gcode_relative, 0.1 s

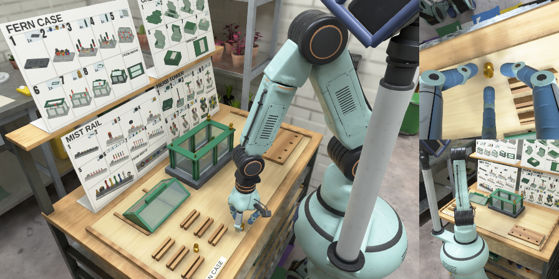R 234 197 47, 0 0 -100, 76 66 0, 36, tips 0 -26 146, 23 13 147, -22 13 147. Base. Camera -25 793 810, 44 -69 -57, -84 -54 0

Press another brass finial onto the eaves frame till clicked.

G91 G1 X-0.2 Y-0.8 Z-5.3 A0.0 B0.0 C0.0 S28.6
M100 (thumb) 0.0 4.3 -0.3
M100 (index) -4.0 -3.1 0.0
M100 (middle) 4.9 -3.0 0.0
